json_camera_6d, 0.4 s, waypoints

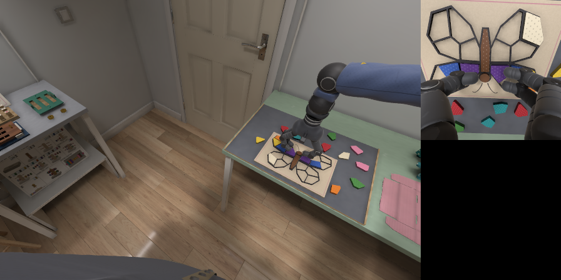R 381 49 856, 1 67 74, -80 -44 41, 46, tips 0 -35 159, 15 33 160, -15 33 160. Camera 716, -1 -67 -75
{"arm": {"position": [0.381, 0.049, 0.856], "rotation": [-0.605, 0.596, -0.527, -0.796, -0.443, 0.412], "gripper": 0.046, "thumb": [0.000, -0.035, 0.159], "index": [0.015, 0.033, 0.160], "middle": [-0.015, 0.033, 0.160]}}

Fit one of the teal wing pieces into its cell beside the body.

{"arm": {"position": [0.423, -0.025, 0.936], "rotation": [-0.712, 0.527, -0.463, -0.702, -0.531, 0.475], "gripper": 0.046, "thumb": [0.000, -0.035, 0.159], "index": [0.015, 0.033, 0.160], "middle": [-0.015, 0.034, 0.160]}}
